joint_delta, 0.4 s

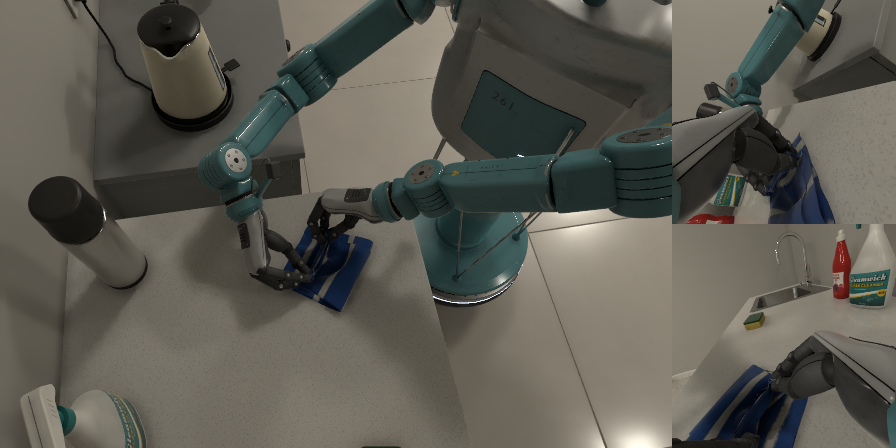R joints 56 31 -27 71 92 -68 11, 611 -161 935, -26 78 -57, 96 29 -3, 0, tips 15 40 125, 22 51 126, 3 50 125. L joints 124 -10 -130 89 27 -21 83, 526 -173 934, 43 -11 -89, -25 94 -24, 0, tips 14 -39 125, 22 -50 126, 5 -49 125. Torso joints 254. Camera 829 36 1749, -37 -23 -90, -58 82 3

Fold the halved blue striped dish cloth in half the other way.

R497497500494501501493500t506540476i496473485m502488493 L494500498499489498509500t506457475i495528483m500512493 T503
